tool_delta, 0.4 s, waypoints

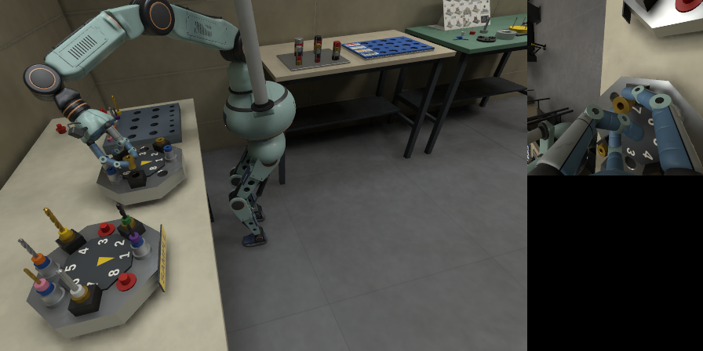R -383 422 614, 62 77 -18, -73 64 22, 31, tips 0 29 103, 18 9 147, -19 11 146. Base. Camera 1437, -3 63 77, 100 5 0

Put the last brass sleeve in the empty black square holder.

R507502509501501500485t500500499i489498496m511498496 B500500500
